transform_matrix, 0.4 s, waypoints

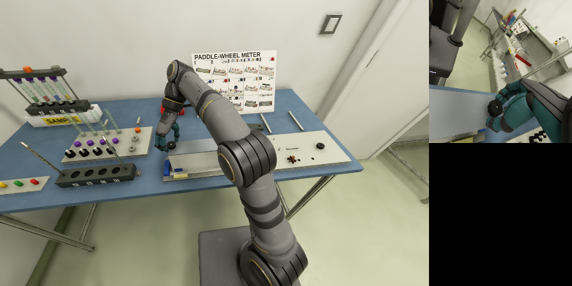R 391 250 140, 0 0 -100, -76 65 0, 36, tips 12 15 104, 20 64 105, 5 63 105. Base. Head -7 47. Camera 19 150 529, 68 -8 -73, -12 -99 0
matrix: -0.648 -0.762 0.002 0.391 -0.762 0.648 -0.001 0.250 -0.001 -0.002 -1.000 0.140; gripper: 0.036; thumb: 0.012 0.015 0.104; index: 0.020 0.064 0.105; middle: 0.005 0.063 0.105
base: 0.000 0.000 0.000
head: -0.119 0.822

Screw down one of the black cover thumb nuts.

matrix: -0.787 -0.616 0.001 0.391 -0.616 0.787 -0.002 0.250 0.001 -0.002 -1.000 0.141; gripper: 0.030; thumb: 0.013 0.020 0.104; index: 0.020 0.060 0.105; middle: 0.005 0.058 0.105
head: -0.109 0.823
